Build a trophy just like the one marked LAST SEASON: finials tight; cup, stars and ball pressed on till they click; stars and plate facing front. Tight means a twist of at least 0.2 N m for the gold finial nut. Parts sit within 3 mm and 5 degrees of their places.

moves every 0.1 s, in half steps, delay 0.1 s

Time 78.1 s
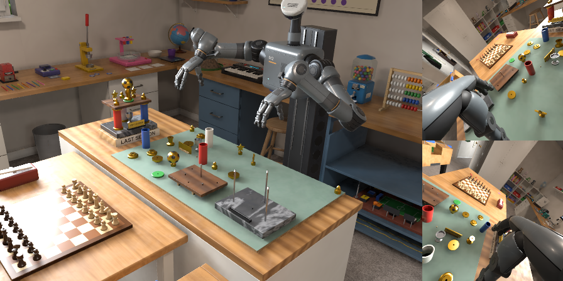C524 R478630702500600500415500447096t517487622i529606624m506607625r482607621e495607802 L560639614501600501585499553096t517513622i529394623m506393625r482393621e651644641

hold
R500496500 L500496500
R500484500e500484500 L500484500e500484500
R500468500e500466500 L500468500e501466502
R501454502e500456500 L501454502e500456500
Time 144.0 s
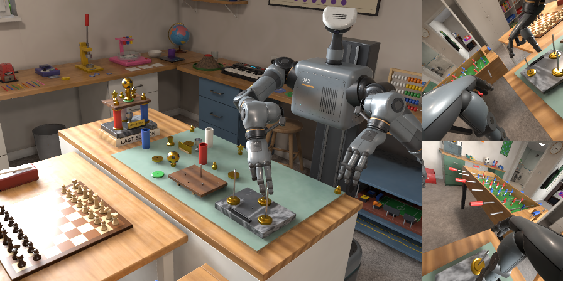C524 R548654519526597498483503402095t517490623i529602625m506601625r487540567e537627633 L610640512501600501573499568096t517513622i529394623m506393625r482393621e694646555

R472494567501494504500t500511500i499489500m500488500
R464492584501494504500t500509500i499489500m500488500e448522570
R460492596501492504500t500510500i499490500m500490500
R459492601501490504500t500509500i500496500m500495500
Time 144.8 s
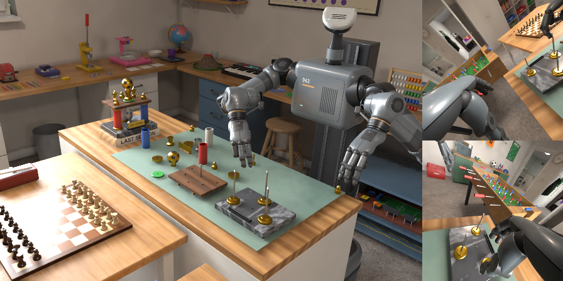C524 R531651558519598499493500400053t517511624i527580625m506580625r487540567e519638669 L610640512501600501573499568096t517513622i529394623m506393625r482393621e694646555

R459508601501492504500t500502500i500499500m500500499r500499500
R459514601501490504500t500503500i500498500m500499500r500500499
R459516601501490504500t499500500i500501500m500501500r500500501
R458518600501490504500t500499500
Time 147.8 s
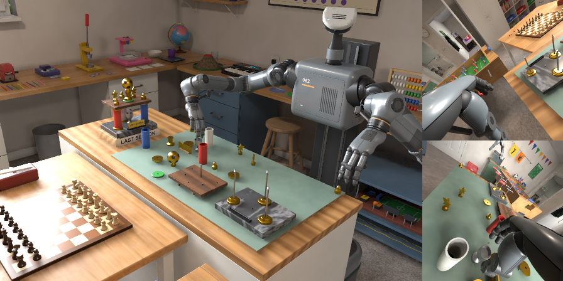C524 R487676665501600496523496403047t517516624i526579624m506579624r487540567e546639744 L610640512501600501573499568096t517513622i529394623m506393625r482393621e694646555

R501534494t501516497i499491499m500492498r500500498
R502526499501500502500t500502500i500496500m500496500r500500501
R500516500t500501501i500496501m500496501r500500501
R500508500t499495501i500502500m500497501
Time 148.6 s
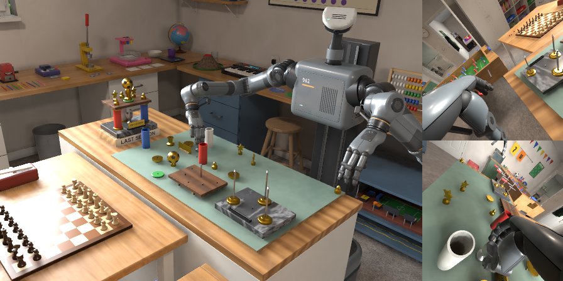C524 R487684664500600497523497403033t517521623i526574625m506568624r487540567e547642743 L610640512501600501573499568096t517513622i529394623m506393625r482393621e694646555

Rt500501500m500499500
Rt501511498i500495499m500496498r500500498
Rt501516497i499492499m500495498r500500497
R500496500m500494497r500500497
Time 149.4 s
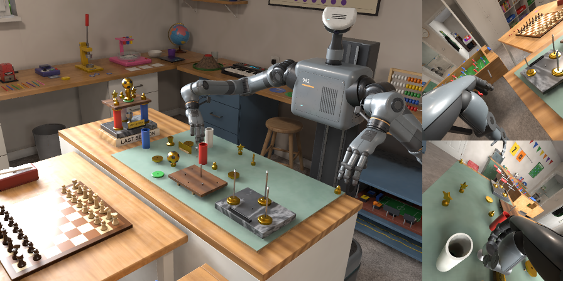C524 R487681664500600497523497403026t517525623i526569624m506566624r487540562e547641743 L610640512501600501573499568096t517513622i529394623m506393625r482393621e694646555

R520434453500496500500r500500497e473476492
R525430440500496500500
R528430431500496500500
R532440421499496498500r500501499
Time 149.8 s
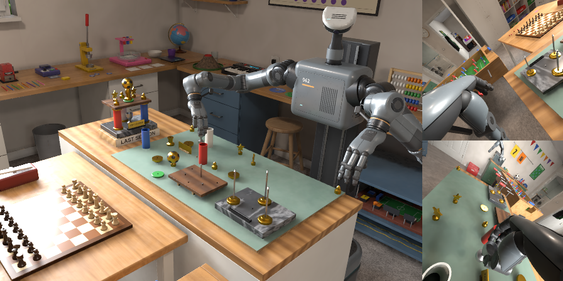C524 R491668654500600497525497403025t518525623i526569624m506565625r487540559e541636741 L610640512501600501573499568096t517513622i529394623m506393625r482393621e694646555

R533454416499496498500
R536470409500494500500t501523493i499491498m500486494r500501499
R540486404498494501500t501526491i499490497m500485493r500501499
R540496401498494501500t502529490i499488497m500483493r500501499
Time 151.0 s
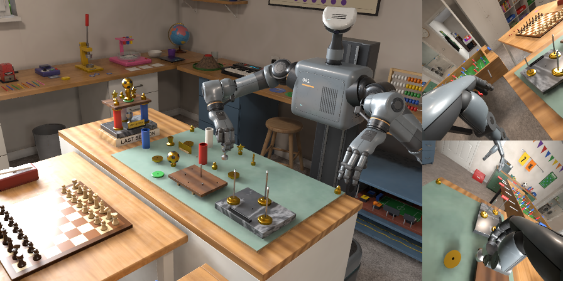C524 R517658591501600498539498408025t517526623i525568624m506565624r486543556e517637697 L610640512501600501573499568096t517513622i529394623m506393625r482393621e694646555

R541506396498494501500
R541506396498494501500
R541508399498494501500
R542512400497496499500
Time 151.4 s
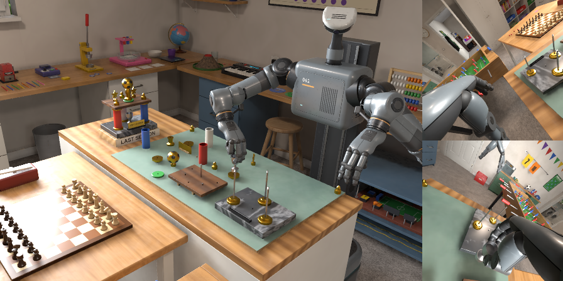C524 R526659568501600499543499410025t517526623i525568624m506565624r486543556e517637675 L610640512501600501573499568096t517513622i529394623m506393625r482393621e694646555

R540518401497496499500
R538528405498494501500
R536536416498494501500
R528536433
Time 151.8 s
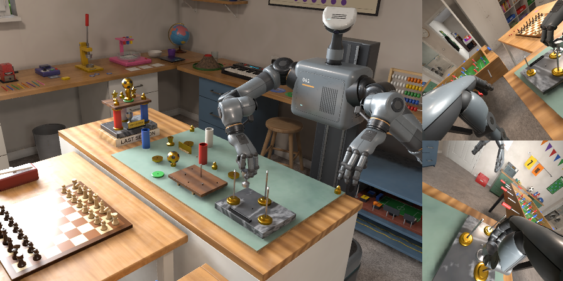C524 R535663547501600499547499412025t517526623i525568624m506565624r486543556e523635655 L610640512501600501573499568096t517513622i529394623m506393625r482393621e694646555

R520532453498498501500
R509522475
R505510489
R501504497t501526491i499490497m500485493
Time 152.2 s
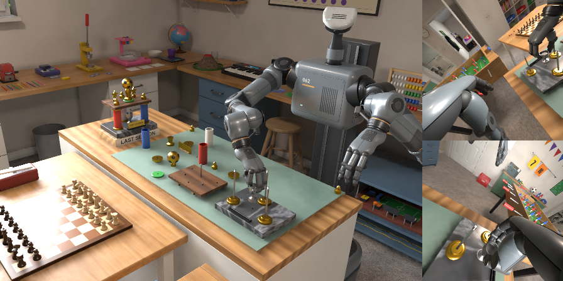C524 R539669535500600499549499413025t517526623i525568624m506565624r486543556e530634644 L610640512501600501573499568096t517513622i529394623m506393625r482393621e694646555

R500502500t500520494i500493498m500488495
hold
hold
Rm500487495
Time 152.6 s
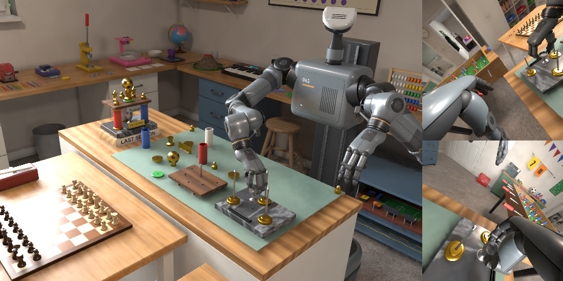C524 R540670535500600499549499413025t516526623i526569624m506566625r486543556e530634644 L610640512501600501573499568096t517513622i529394623m506393625r482393621e694646555

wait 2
R498508501499500498500
R498514501498500497500
R498520501498500497500
R498522501
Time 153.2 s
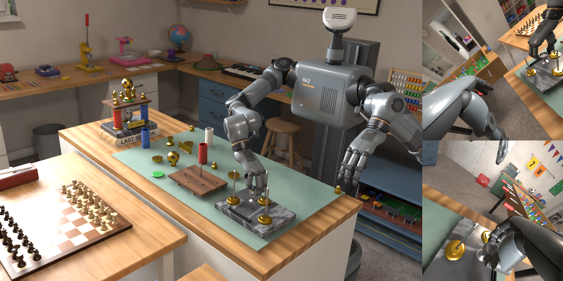C524 R539672535501600498549498413025t516526623i526569624m506566625r486543556e530635645 L610640512501600501573499568096t517513622i529394623m506393625r482393621e694646555

R498522501499500498500
R500516500
R500510500
hold
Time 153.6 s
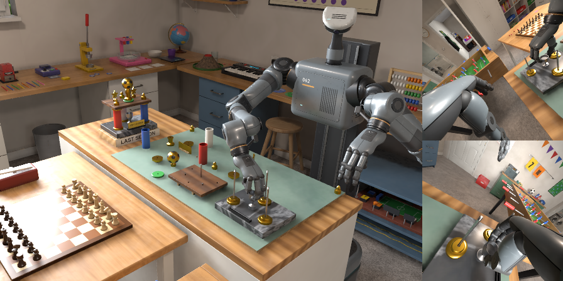C524 R539676535503600497549496413025t516526623i526569624m506566625r486543556e531637645 L610640512501600501573499568096t517513622i529394623m506393625r482393621e694646555

hold
R500500500
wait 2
R501506502
R501514502t502519495
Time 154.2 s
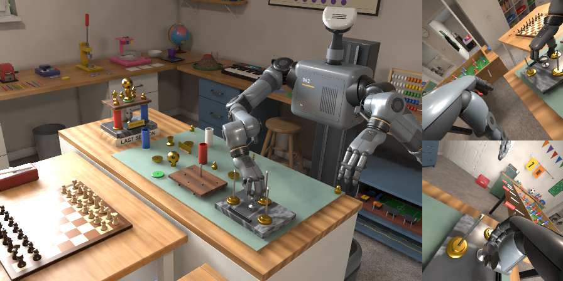C524 R539677535503600497549496413025t516526623i526569624m506566625r486543556e531638645 L610640512501600501573499568096t517513622i529394623m506393625r482393621e694646555

R500520500t502521494m500486494
R500526500t502524493i499491498m500485494
R498526501t503527491i499489497m500484493
R498526501t504530490i499488497
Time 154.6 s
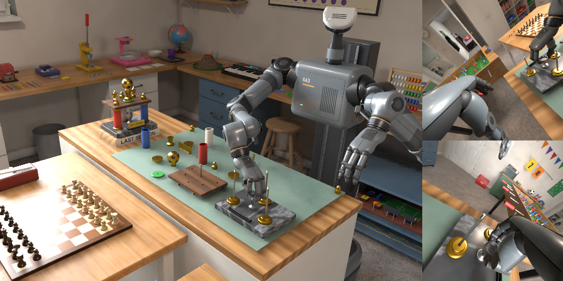C524 R539677535502600496549495413025t516526623i525568624m506565624r486543556e531638645 L611640512501600500573499568096t517513622i529394623m506393625r482393621e694646556

hold
Rm500485494
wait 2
R498512501
R498500501
R498494501
R500492500
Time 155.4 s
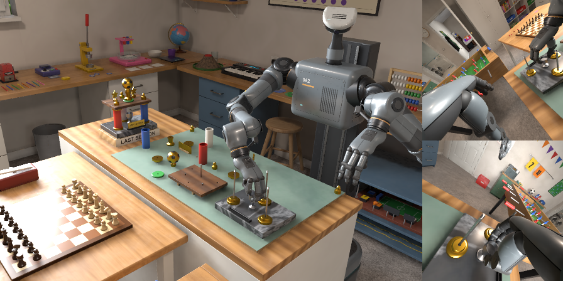C524 R539677535502600497549496413025t517526623i526569624m506566624r486543556e531638645 L610640512501600501573499568096t517513622i529394623m506393625r482393621e694646555

R500492500t503526491i499489497m500485494
Rt503529489i499487497m500484493
R500492500
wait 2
R500496500t501515496i500494498m500491497
R500498500t500499500i500499500m500499500
R500496500i500501500m500501500
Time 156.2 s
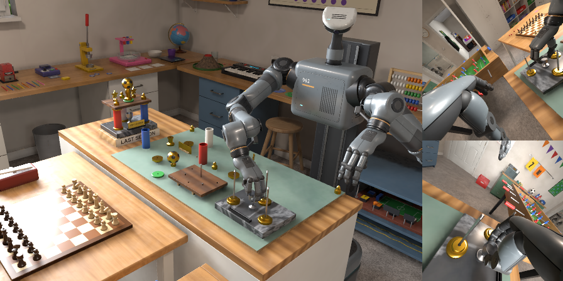C524 R539677535503600497549496413026t517525623i526569624m506566625r486543556e531638645 L610640512501600501573499568096t517513622i529394623m506393625r482393621e694646555

R501494502t500499500i500502500m500502500
R499494503t500499500i500502500m500502500
R499496503t500498500i500503500m500503500
Rt500492500i501508500m500509499r500499504
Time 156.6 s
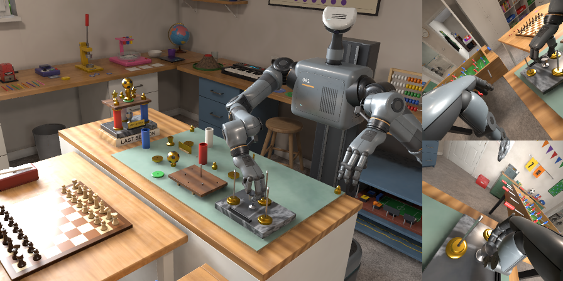C524 R539676535503600497549496413031t517523623i526572624m506569625r486543556e531637646 L610640512501600501573499568096t517513622i529394623m506393625r482393621e694646555

Rt500493500r500498506
Ri500504500r500498508
Rt500499500i500499500
R500498500t500505500i500497500m500497500r500500504 L500500500
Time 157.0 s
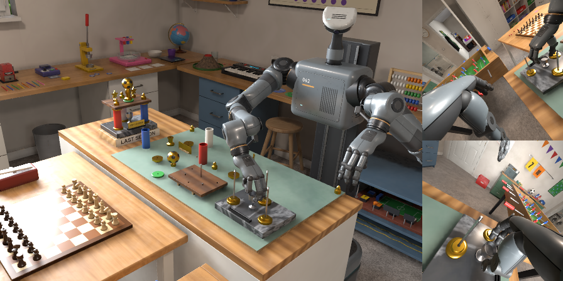C524 R539676535503600497549496413045t517516623i526578625m506577624r487540564e531637646 L610640512501600501573499568096t517513622i529394623m506393625r482393621e694646555

R499490503t500506500i499492500m500491500 L496504501500504500500
R497480507500502500500i499489500m500489500 L490510499500508500500
R489464519500506500500t500504500i500495500m500495500r500500501 L481522496500516500500
R482448534500510500500t500504500i500495500m500497500 L470532494500524500500
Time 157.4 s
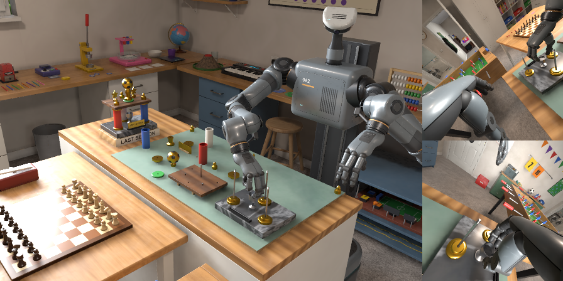C524 R539672536503600497548496412030t517522623i526569625m506569625r487540566e530637646 L609642511501600501576499565096t517513622i529394623m506393625r482393621e694646555

R474436551500514500500m500501500 L461540492498532501500
R468434564500518500500t500504500 L457546493498536501500
R462442573500520500500t501507499i500497499m500496499r500500499e463494570 L455550494501536502500
R459456580502522499500t500501500i500500501m500498500r500499500 L456550491501536502500
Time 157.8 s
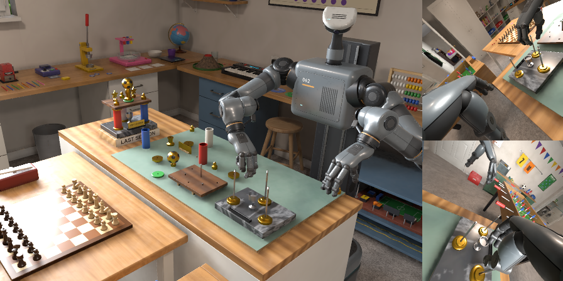C524 R532658548502600496537495407024t517526624i525566625m506568625r487540567e523636656 L600652510501600501590499544096t517513622i529394623m506393625r482393621e691648555

R457476586502524499500t500505499i500497499m500497499r500500499 L456550491498538501500
R453494589500524500500t500498500i500501500m500501500r500500501 L456548491498538501500
R453508591500526500500 L456546491499536503500
R452516594502528499500m500501501 L460544493501534502500
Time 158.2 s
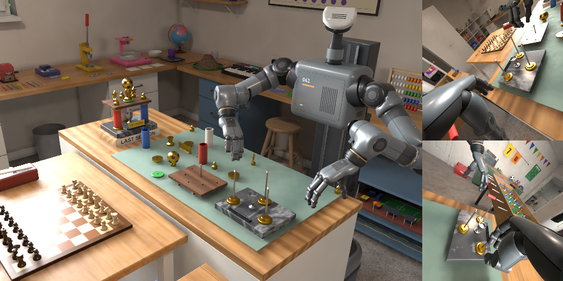C524 R522654567501600495519494402020t517529623i525565624m506566624r487540567e518638675 L590663508501600501599499516096t517513622i529394623m506393625r482393621e685648552

R450520595502526499500 L468536495500528500500
R450520595502526499500 L475526495498520501500
R452520594500526500500 L484516498498510501500
R452520594500526500500 L494506499500504500500
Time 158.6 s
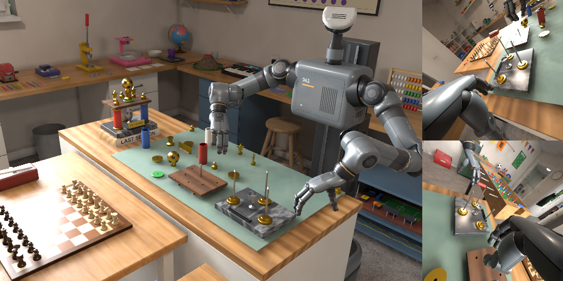C524 R511658588501600494498494400023t517527623i525566624m506566625r487540567e519640697 L583670506500600501600500497096t517513622i529394623m506393625r482393621e678649550

R453520596502528499500 L500502500
R452520594502528499500
R454518593501526502500
R454518593501526502500
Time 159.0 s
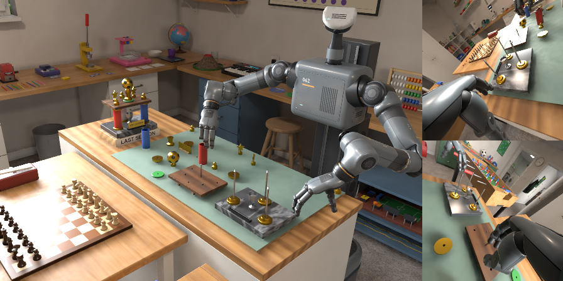C524 R500663609500600494477494403023t517527623i525566624m506566625r487540567e525639719 L583671506500600501600500496096t517513622i529394623m506393625r482393621e677649549

R452520594500526500500
R451522593500526500500
R453524591503526501500
R453526591503528501500
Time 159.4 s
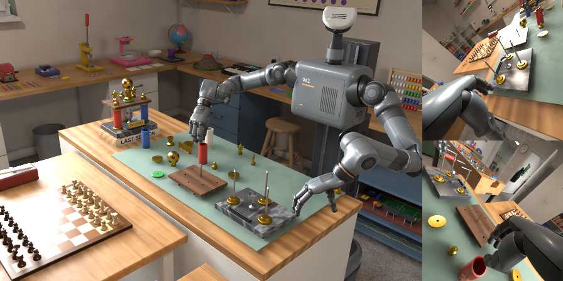C524 R490667631498600494458493410023t517527623i525566624m506566625r487540567e535636735 L583670506500600501600500496096t517513622i529394623m506393625r482393621e677649549

R453530591500528500500
R454534590500526500500
R455534585501524502500
R458534578501522502500
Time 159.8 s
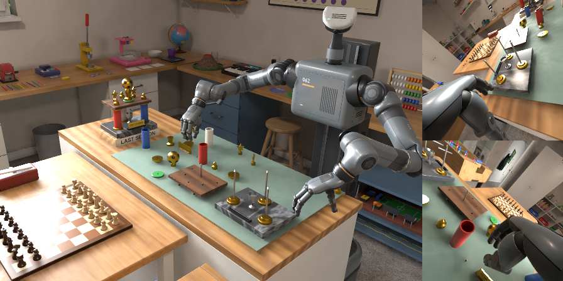C524 R479674651497600494440493420023t517527623i525566624m506566625r487540567e546637745 L583670506500600501600500496096t517513622i529394623m506393625r482393621e677649549

R467530563503518501500
R478522543503514501500
R489514524500508500500
R495506511
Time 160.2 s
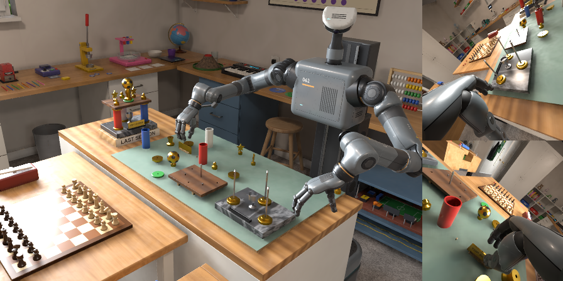C524 R473680663496600495430494428023t517527623i525566624m506566625r487540567e553639748 L583670506500600501600500496096t517513622i529394623m506393625r482393621e677649549

hold
R500502500
hold
hold
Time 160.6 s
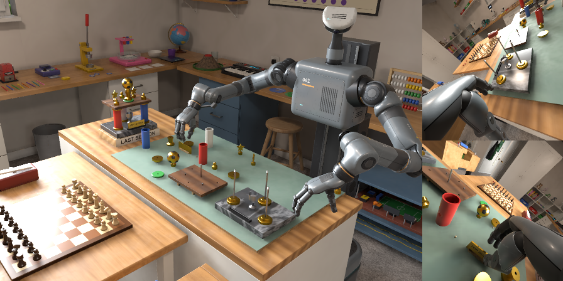C524 R473681664496600495430494429023t517527623i525566624m506566625r487540567e554639748 L583670506500600501600500496096t517513622i529394623m506393625r482393621e677649549

hold
R499506498t500504500i500497500m500496499
R498514497t500506499i500498500r500500499
R495526496t500501500m500498500
R494534494t500502500i500498500m500499500
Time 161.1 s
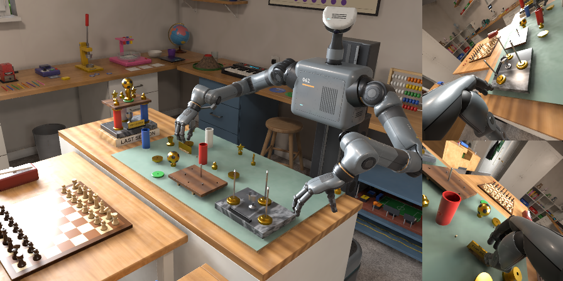C524 R472683664496600495430494429016t517531623i525564624m506563624r487540567e553640748 L583670506500600501600500496096t517513622i529394623m506393625r482393621e677649549

R495532496t501511497i499494498m500495498r500500498
R499526498t500502501i500496500m500497500r500500501
R500516500t499500501i500497501m500497501r500500501
R500506500501502502500t499499502m500498501
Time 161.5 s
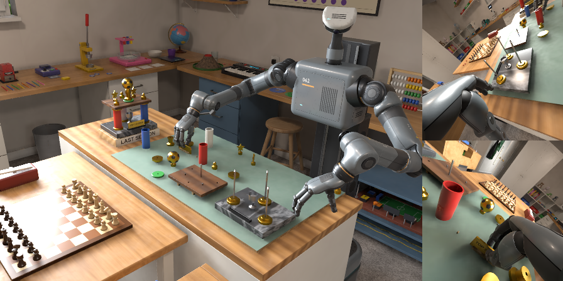C524 R472690663496600495430494429009t517534623i525560624m506560624r487540567e553643746 L583670506500600501600500496096t517513622i529394623m506393625r482393621e677649549

Rt500503500i500496500m500496500
R500500500500500500500t500504500i499494500m500495500
Rt500505500i499494500m500496500
R501500502i500495499m500495500
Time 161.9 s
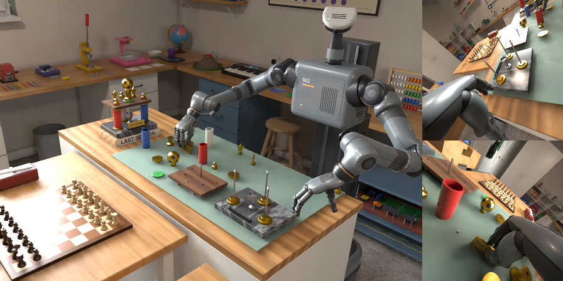C524 R472690663496600496430494429002t517537624i524556625m506555625r487540567e553643746 L583670506500600501600500496096t517513622i529394623m506393625r482393621e677649549

Rt501507498i500495498m500497499r500500499
Rt502517493i499491496m500494496r500500497
Rt503526488i499487494m500490493
R500498500t503524489m500490494r500500497
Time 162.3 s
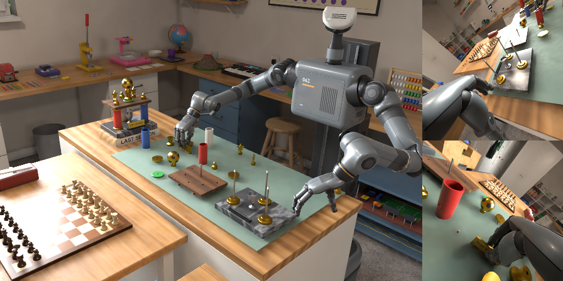C524 R472690663496600496430494429000t517539623i524554625m506554624r487540565e554643746 L583670506500600501600500496096t517513622i529394623m506393625r482393621e677649549

R500494500t503524489i499486494m500489494r500500497
R502486499r500500497
R504478495500498500500r500500497
R511468491500492500500
